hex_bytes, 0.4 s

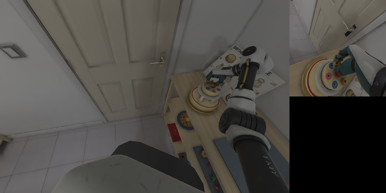R 407 484 454, -4 100 1, -72 -3 70, 7, tips 15 35 124, 24 57 126, 6 57 125, -10 43 56, -22 42 51. Base. Camera 695, 0 80 59, 100 0 0

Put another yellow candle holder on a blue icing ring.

7FA7F08B48147F2800FFF800800800800800800800800800800800800800800800800800800
